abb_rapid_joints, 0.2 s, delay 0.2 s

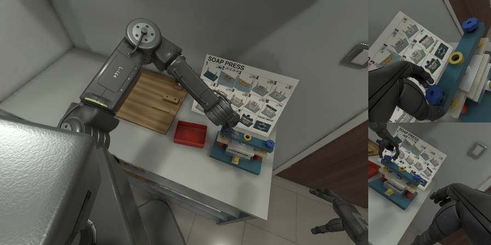R joints 62 54 -47 98 94 -69 -4, 542 -187 251, -10 26 -96, 72 68 12, 81, tips 13 -10 103, 18 89 104, 3 90 105, -11 90 102, -24 88 86. L joints 114 40 -126 115 59 -63 97, 533 166 173, -1 0 -100, -98 -21 1, 44, tips 12 -11 105, 20 -68 105, 5 -67 105, -8 -34 55, -18 -34 49. Torso joints 787. Base. Camera 187 -57 753, 29 47 -83, 88 -47 4
T_ROB_R: MoveAbsJ [61.8,53.8,-47.2,98.0,94.4,-68.7,-4.1], vmax, fine, tool0;
T_ROB_R: g_MoveTo 80.6;
T_ROB_R: Set_thumb [12.6,-10.3,103.3];
T_ROB_R: Set_index [17.7,89.0,104.3];
T_ROB_R: Set_middle [3.3,89.5,105.3];
T_ROB_R: Set_ring [-10.5,89.9,102.2];
T_ROB_R: Set_little [-23.6,87.9,85.7];
T_ROB_L: MoveAbsJ [114.1,40.2,-126.3,115.1,58.5,-63.4,97.5], vmax, fine, tool0;
T_ROB_L: g_MoveTo 44.2;
T_ROB_L: Set_thumb [12.4,-10.9,104.7];
T_ROB_L: Set_index [19.9,-67.9,105.4];
T_ROB_L: Set_middle [5.2,-67.5,105.4];
T_ROB_L: Set_ring [-8.4,-33.6,55.2];
T_ROB_L: Set_little [-17.8,-33.5,49.1];
Set_torso [787.0];
Set_base [0.0,0.0,0.0];

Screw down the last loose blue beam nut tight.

T_ROB_R: MoveAbsJ [61.7,53.9,-47.2,98.2,94.4,-68.6,-4.1], vmax, fine, tool0;
T_ROB_R: Set_thumb [12.5,-10.3,103.3];
T_ROB_L: MoveAbsJ [118.8,18.1,-134.9,100.5,86.8,-80.1,139.1], vmax, fine, tool0;
T_ROB_L: g_MoveTo 34.4;
T_ROB_L: Set_thumb [12.4,-17.4,104.7];
T_ROB_L: Set_index [19.9,-61.4,105.4];
T_ROB_L: Set_middle [5.2,-60.4,105.4];
T_ROB_L: Set_ring [-8.5,-33.0,54.7];
T_ROB_L: Set_little [-17.9,-32.5,50.0];
